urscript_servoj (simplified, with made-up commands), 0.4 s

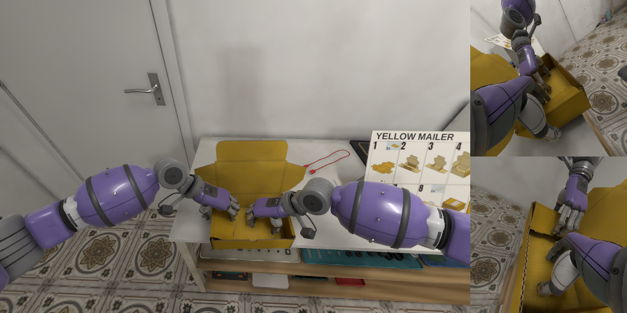R joints 85 44 -89 100 77 -39 -19, 449 -59 777, -3 2 -100, 32 95 1, 51, tips 16 12 124, 21 78 125, 4 79 124, -12 83 122. L joints 71 43 -63 98 83 -57 -46, 456 77 805, 4 -3 -100, -7 100 -3, 62, tips 15 -8 125, 21 -85 125, 4 -85 125, -13 -85 122. Torso joints 426. Base. Camera 170 6 1315, 75 6 -66, 8 -100 0
right: servoj([1.4809, 0.7654, -1.5472, 1.7438, 1.3454, -0.6721, -0.3310])
right: rq_move(119)
right: set_thumb([0.016, 0.012, 0.124])
right: set_index([0.021, 0.078, 0.125])
right: set_middle([0.004, 0.079, 0.124])
right: set_ring([-0.012, 0.083, 0.122])
left: servoj([1.2378, 0.7478, -1.0981, 1.7189, 1.4500, -0.9996, -0.8027])
left: rq_move(90)
left: set_thumb([0.015, -0.008, 0.125])
left: set_index([0.021, -0.085, 0.125])
left: set_middle([0.004, -0.085, 0.125])
left: set_ring([-0.013, -0.085, 0.122])
set_torso([0.426])
set_base([0.000, 0.000, 0.0000])

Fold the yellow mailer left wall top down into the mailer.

right: servoj([1.4641, 0.7556, -1.5570, 1.7166, 1.3448, -0.6601, -0.3482])
right: rq_move(111)
right: set_thumb([0.015, 0.012, 0.124])
right: set_index([0.021, 0.082, 0.125])
right: set_middle([0.004, 0.082, 0.125])
left: servoj([1.2275, 0.7551, -1.0939, 1.7002, 1.4678, -0.9970, -0.8330])
left: rq_move(105)
left: set_thumb([0.015, -0.012, 0.125])
left: set_middle([0.003, -0.085, 0.125])
left: set_ring([-0.013, -0.080, 0.122])
